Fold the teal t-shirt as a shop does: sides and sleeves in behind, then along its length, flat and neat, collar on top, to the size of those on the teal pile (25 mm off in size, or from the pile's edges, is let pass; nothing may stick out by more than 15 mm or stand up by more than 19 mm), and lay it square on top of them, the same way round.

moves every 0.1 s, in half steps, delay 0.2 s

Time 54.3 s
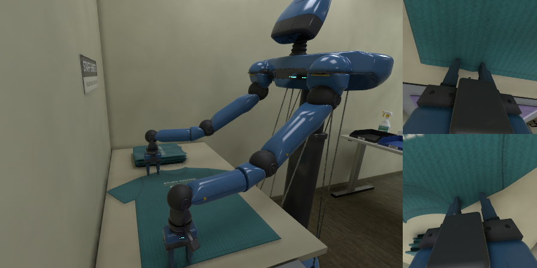C515 R434642533500600501406500466046e512572546 L489642382499600500594501533042e558573421

hold
R500504500500500500496 L502504501501500498496
hold
L500506500500500500500
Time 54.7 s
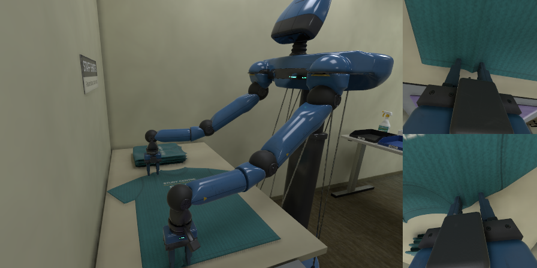C515 R434642533500600501406500467037e512572546 L489642382500600500594500533037e558573421

R500504500500500500496 L499504502500500500496
hold
hold
R500504500500500500495 L500504500500500500496
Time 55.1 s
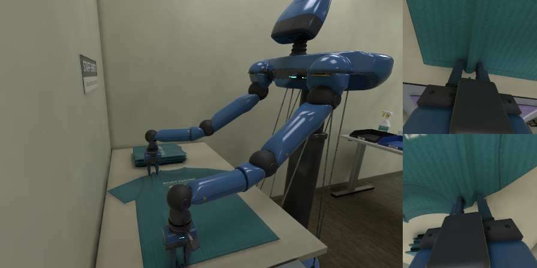C515 R435642533500600500406500466033e512572546 L489642382500600500594500533033e558572421

hold
hold
hold
hold
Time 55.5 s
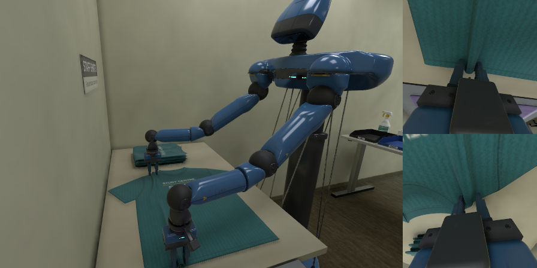C515 R434642533500600500406500466028e513572546 L488642382500600500594500533029e558572421

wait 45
R500504500500500500496 L502504501500500500495
hold
hold
hold
R500504500500500500496 L500506500501500498496
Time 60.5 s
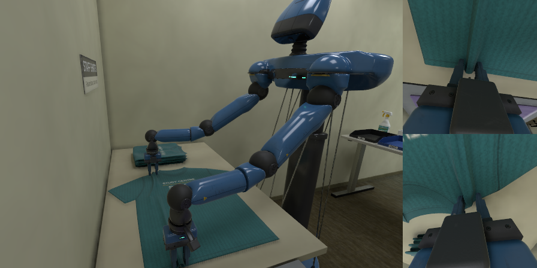C515 R434642533500600500406500466025e513572546 L489642382499600500594501533028e558573421

hold
hold
hold
R500506500500500500495 L502504501502500501496
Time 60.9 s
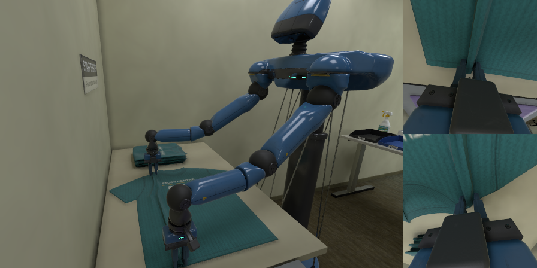C515 R435642533500600500406500466021e512572546 L489642382500600500594500533020e557572421

hold
hold
hold
R500504500501500498496 L500506500500500500496
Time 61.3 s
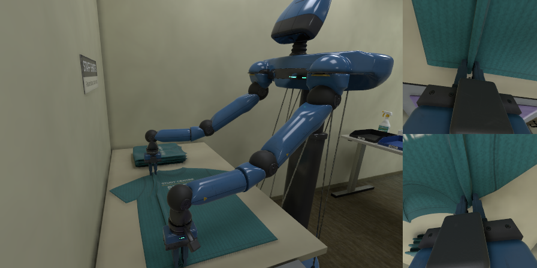C515 R435642532500600500406500466016e513572546 L489642382499600501594500533017e558573421

hold
L502504501501500498497
hold
R500504500502500501497 L500506500500500500497
